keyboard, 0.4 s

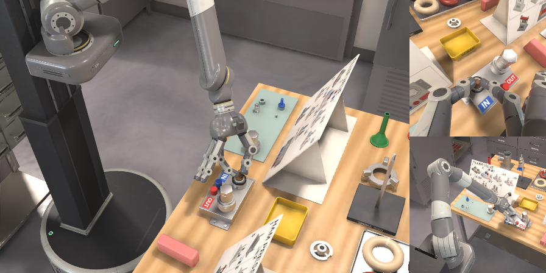R 58 1110 979, 21 77 -61, -93 -4 -38, 6, tips 0 -16 176, 30 121 160, 0 13 178, -30 119 162. Camera 1206, -3 70 71, 100 4 0

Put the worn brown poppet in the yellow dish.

> d1 r27 s1 q2 x6 thumb 0 6 -3 index 0 -12 10 middle 0 -8 -5 ring 0 -12 9
